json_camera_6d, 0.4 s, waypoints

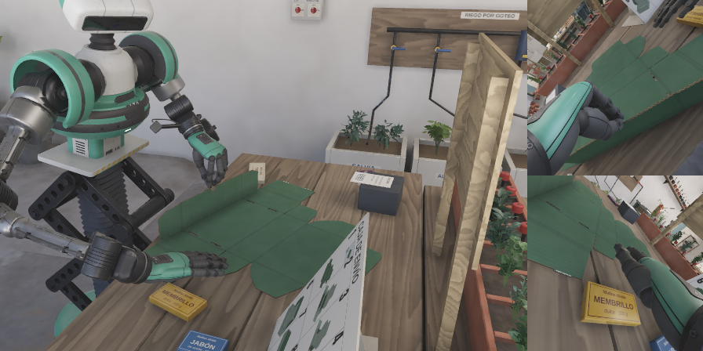R -170 246 948, 20 81 54, 75 -48 44, 30, tips 56 104 74, 27 143 97, 4 154 102, -17 145 98, -40 123 85. L -145 19 1239, 7 93 36, -78 -17 60, 0, tips 15 -40 123, 21 -49 125, 4 -49 124, -12 -49 122, -28 -51 110. Base. Camera 1406, 0 -91 -41
{"right": {"position": [-0.170, 0.246, 0.948], "rotation": [-0.624, -0.319, 0.713, 0.754, -0.484, 0.443], "gripper": 0.030, "thumb": [0.056, 0.104, 0.074], "index": [0.027, 0.143, 0.097], "middle": [0.004, 0.154, 0.102], "ring": [-0.017, 0.145, 0.098], "little": [-0.040, 0.123, 0.085]}, "left": {"position": [-0.145, 0.019, 1.239], "rotation": [-0.620, 0.322, -0.716, -0.781, -0.168, 0.601], "gripper": 0.000, "thumb": [0.015, -0.040, 0.123], "index": [0.021, -0.049, 0.125], "middle": [0.004, -0.049, 0.124], "ring": [-0.012, -0.049, 0.122], "little": [-0.028, -0.051, 0.110]}, "base": [0.000, 0.000, 0.000]}

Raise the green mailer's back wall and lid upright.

{"right": {"position": [-0.149, 0.302, 0.954], "rotation": [-0.693, -0.296, 0.658, 0.687, -0.549, 0.476], "gripper": 0.030, "thumb": [0.055, 0.104, 0.074], "index": [0.027, 0.143, 0.097], "middle": [0.004, 0.154, 0.102], "ring": [-0.017, 0.144, 0.098], "little": [-0.040, 0.123, 0.085]}, "left": {"position": [-0.141, -0.009, 1.220], "rotation": [-0.620, 0.322, -0.716, -0.782, -0.169, 0.601], "gripper": 0.000, "thumb": [0.020, -0.074, 0.106], "index": [0.019, -0.032, 0.116], "middle": [0.005, -0.041, 0.120], "ring": [-0.012, -0.051, 0.122], "little": [-0.027, -0.052, 0.110]}, "base": [0.000, 0.000, 0.001]}
